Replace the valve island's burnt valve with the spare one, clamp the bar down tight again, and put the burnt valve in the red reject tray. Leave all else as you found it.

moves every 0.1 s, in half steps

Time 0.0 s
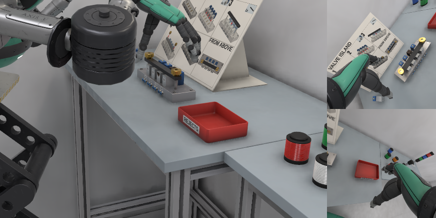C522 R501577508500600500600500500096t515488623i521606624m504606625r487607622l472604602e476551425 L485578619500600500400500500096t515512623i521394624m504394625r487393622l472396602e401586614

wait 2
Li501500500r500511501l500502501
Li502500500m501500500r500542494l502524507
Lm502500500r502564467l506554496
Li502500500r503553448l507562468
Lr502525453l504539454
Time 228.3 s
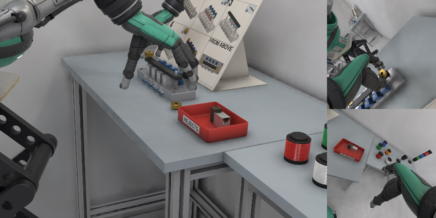C522 R496577460500600500598500517096t515488623i521606624m504606625r487607622l472604602e435543379 L489603609500600500596500528035t515478624i524428625m507429625r490460564l478460557e436534624

L500500502500410500500r500500502
L498500502500408500500r500500502
L498498502498408498500l501500501
L498500502498408498500
L498500502500406500500l501501501
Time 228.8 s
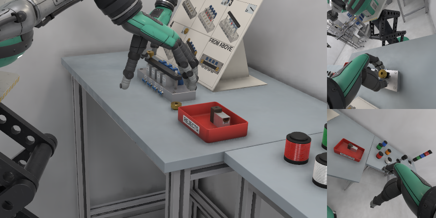C522 R496577460500600500598500517096t515488623i521606624m504606625r487607622l472604602e435543379 L489603609500600500545500590035t515478624i523428625m507429625r490460566l479460559e423538629

L498498500500406500500
L498498500498406500500e410530507
L498498500498408498500
L498500498500408498500e407538496
L498498500500408498500
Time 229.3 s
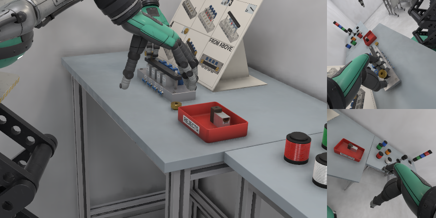C522 R496577460500600500598500517096t515488623i521606624m504606625r487607622l472604602e435543379 L489603609499600501463499593035t515478624i523428625m507429625r490460566l479461560e401546630

L498498498498408498500e417528486
L498498500500406498500
L498498498500406500500e434510483
L498498498500408500500
Re500502500 L500498498500408498500e468502489
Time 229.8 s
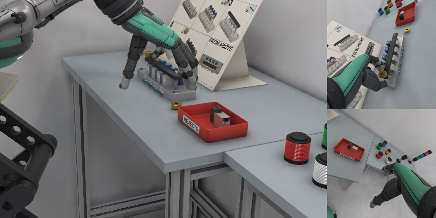C522 R496577460500600500598500517096t515488623i521606624m504606625r487607622l472604602e435544379 L488603609499600500406499534035t515478624i523428625m507429625r490460566l479461560e383550627

L500500498500408500500
Re500502500 L500500498500406500500e506502501
L500500500502406500500
L502498500502406500500
L502500498502406500500e573486520
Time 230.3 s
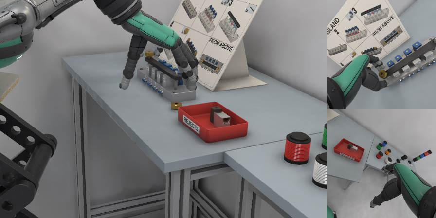C522 R496577460500600500598500517096t515488623i521606624m504606625r487607622l472604602e435544379 L489602608500600499412500453035t515478624i523428625m507429625r490460566l479461560e386549628

L502500498502406500500
L502498500502406500500
L500500502502406502500
L500500500501406504500
L500500500501406504500
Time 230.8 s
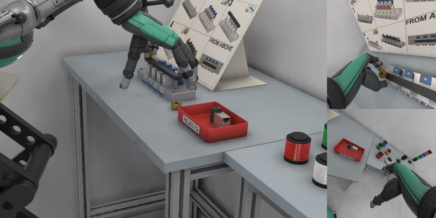C522 R496577460500600500598500517096t515488623i521606624m504606625r487607622l472604602e435544379 L489602608501600499477500403035t515478624i523428625m507429625r490460566l479461560e412542631

L500498500501414504500
L500498500502444502500
hold
hold
L498498502500500502500t500498500i500503500m500502500
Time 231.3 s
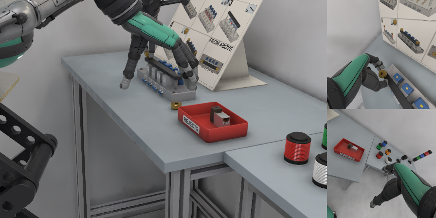C522 R496577460500600500598500517096t515488623i521606624m504606625r487607622l472604602e435544379 L489602608501600500518500402035t515478624i523428625m507429625r490460566l479461560e424539629

Lt500496500i500505500m500504500
L500500500
Lt499496500i500505500m500504500
Lt499496500i500505500m500504500
Li500503500m500504500
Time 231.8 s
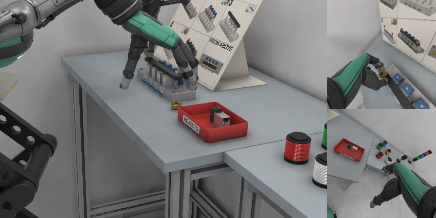C522 R496577460500600500598500517096t515488623i521606624m504606625r487607622l472604602e435544379 L489602608500600500518500402024t515473624i524434626m507433625r490460566l479461560e424539629

Lt500496500i500499500m500499500
Lt501496499i500503499m500502499
Lt501489497i499508498m499506498r500500497l500500498
Lt502482494i499512496m499510496l501500497
L500500500500504500500t502481494i498513496m499511496r500500497
L498500500500526500500t502480493r500500497l501499497
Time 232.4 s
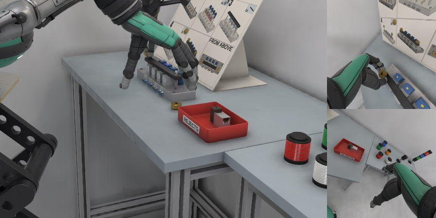C522 R496577460500600500598500517096t515488623i521606624m504606625r487607622l472604602e435544379 L489602609500600500515500401020t515470624i524436625m506435625r490460563l479461557e424539629

L498498500500550500500t502481494r500500497
L498498500500562500500l500500498
L498498500500564500500t501481494r500500497l500500498
L498498500500566500500
L498498500500566500500t500480494r500499497l500499498e420528499
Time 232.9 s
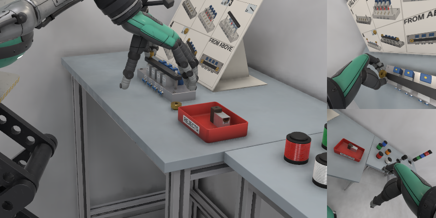C522 R496577460500600500598500517096t515488623i521606624m504606625r487607622l472604602e435544379 L489602608499600500460500408020t516471624i524436625m506436625r490460559l479460554e409542631

L498498500500566498500
L498500498500566498500
L498500500500566500500r500499498l500499498
L498500500500566500500e432524485
L498500500498564500500
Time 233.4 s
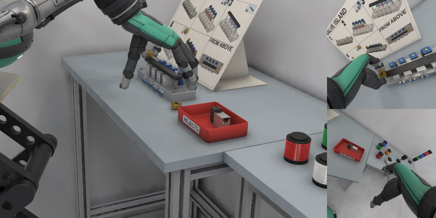C522 R496577460500600500598500517096t515488623i521606624m504606625r487607622l472604602e435544379 L489602608499600501416500446020t515470624i524436625m506435625r490459556l478459551e390549629

L498500500498564498500r500498499
L498500502498566498500
L498500502500566500500
L500500502500564500500e485502495
L500500502498564500500
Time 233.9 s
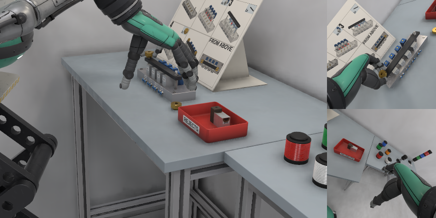C522 R496577460500600500598500517096t515488623i521606624m504606625r487607622l472604602e435544379 L489602608500600501400500501020t515470624i524436625m506435625r490457556l478459551e382550626

L500500502498566500500
L500500500498566500500t500481494r499500500e513500505
L500500500500564500500
L502500502500564500500
L502500502500566500500
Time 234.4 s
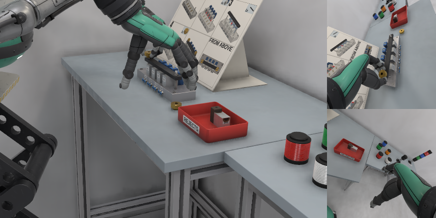C522 R496577460500600500598500517096t515488623i521606624m504606625r487607622l472604602e435544379 L488602609500600500417500557020t515471624i524436625m506435625r490457556l478459551e386549627

L502500502498566500500
L502500500500566500500
L502500500500566500500
L502500500500566500500t499480493
L502502500500564502500
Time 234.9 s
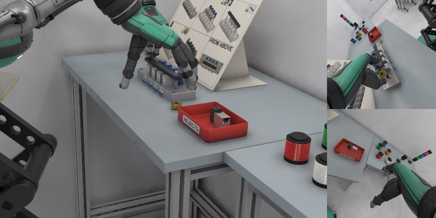C522 R496577460500600500598500517096t515488623i521606624m504606625r487607622l472604602e435544379 L488602609501600500463500593020t515471624i524436625m506435625r490457556l478459551e399546630

L502500500500564502500
L502500500500566500500
L502500500502566500500
L502500500502566500500
L502500498502566500500
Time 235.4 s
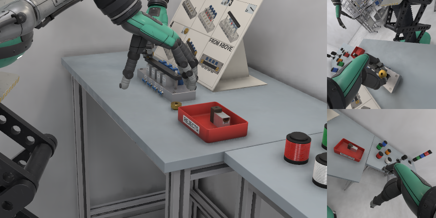C522 R496577460500600500598500517096t515488623i521606624m504606625r487607622l472604602e435544379 L489603609501600500521500598020t514471624i524436625m506435625r490457556l478459551e415541630

L502500498500566502500e561478491
L502500498502566502500
L502500498502566500500m501508497
L502500498502564500500
L502500498502564500500
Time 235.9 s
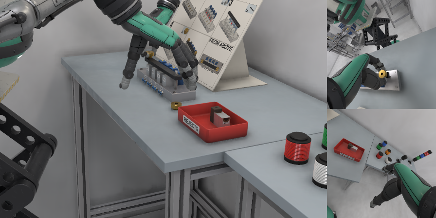C522 R496577460500600500598500517096t515488623i521606624m504606625r487607622l472604602e435544379 L489603609500600499571500570020t514471624i524436625m507435625r490457556l478459551e428537628

L502500498502566500500e542486485
L502500498502566500500
L502500498502566500500
L502500498502562500500
L503500497502540500500
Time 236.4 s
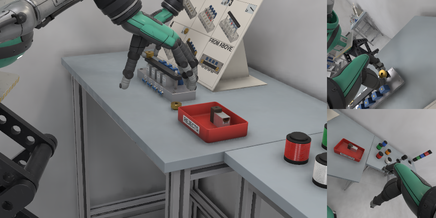C522 R496577460500600500598500517096t515488623i521606624m504606625r487607622l472604602e435544379 L489603609500600499598500521020t514471624i524436625m507435625r490457556l478459551e436535625

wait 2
L500500498t501485496i499508498m499507498
Lt500495499i499503500m500502500
Lt500501500i500499500m500499500
Lt500501500i500499500m500499500
Lt499502500i500498500m500498500
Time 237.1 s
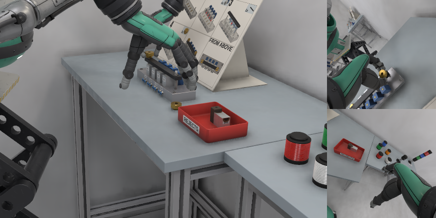C522 R496577460500600500598500517096t515488623i521606624m504606625r487607622l472604602e435544379 L489603609500600500598500518024t515473624i524434626m507433625r490457556l478459551e436535624

Lt499502500i500498500m500498500
Lt500505500i499495500m500495500r500501501l500501501
L500500500i499494499m500496500r500501502l501502503
Li500496500r500502506l501502505
Lm499499500r500501504
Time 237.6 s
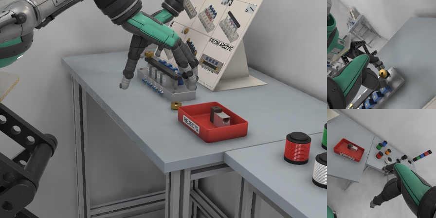C522 R496577460500600500598500517096t515488623i521606624m504606625r487607622l472604602e435544379 L489603609500600500598500518034t514477624i524428625m507429625r490459560l478461555e437535624

L500500500500494500500
L500500502500464500500r500502503l500500502
L500498502500430500500t501500500r500502503e475502511
L498498502500410500500r500501503
L498498502498406500500r500500502l501500502
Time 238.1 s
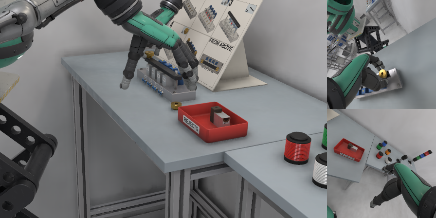C522 R496577460500600500598500517096t515488623i521606624m504606625r487607622l472604602e435544379 L489603609500600501577500564035t515478624i524428626m506428625r490461564l478461557e433535626

L498500502498406500500
L498500502500408500500r500499502
L498500500500408500500l500500501
L498498500498406498500
L498498502498406498500
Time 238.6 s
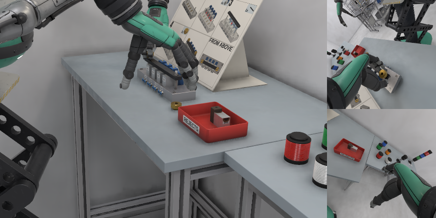C522 R496577460500600500598500517096t515488623i521606624m504606625r487607622l472604602e435544379 L489603609500600500503500600035t515478624i524428626m506428625r490460566l478461559e415541630

L498498502500408498500e410534500
L498500500500408498500
L500498498498406498500
L498500500500406500500
L498498500500408498500e424518483
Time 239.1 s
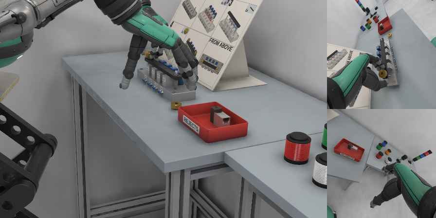C522 R496577460500600500598500517096t515488623i521606624m504606625r487607622l472604602e435544379 L489603609499600500428499569035t515478624i524428626m506428625r490460566l478461559e392548629

L498498498500408498500
L498498498500408498500e453506483
L498498498500408500500
L500498498500406500500e485502493
L500502498500406500500
